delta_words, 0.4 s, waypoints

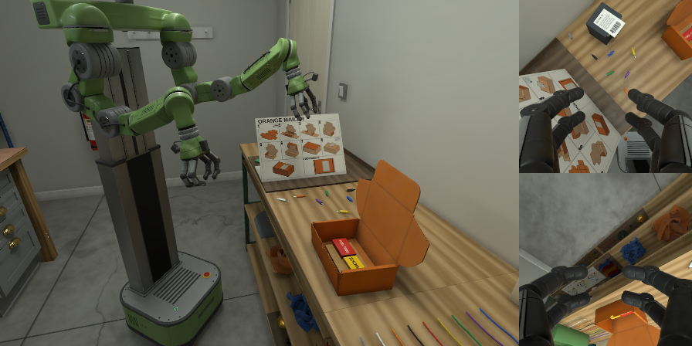R -176 403 806, 23 96 -12, 46 0 89, 39, tips 19 -28 131, 18 28 131, -18 28 131, -18 -28 130. L 187 266 1140, 36 92 -14, -52 7 -85, 57, tips 18 37 146, 18 -36 146, -18 -36 146, -18 36 146. Base. Camera 1464, -1 42 91, 100 2 0

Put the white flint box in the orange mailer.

R right 4 down 2 near 3 tipaway 0 open 1t500500500i500501500m500500500r500500500 L right 4 down 3 near 4 tipaway 0 open 1t500500500i500500500m500499500r500500500 B491500511
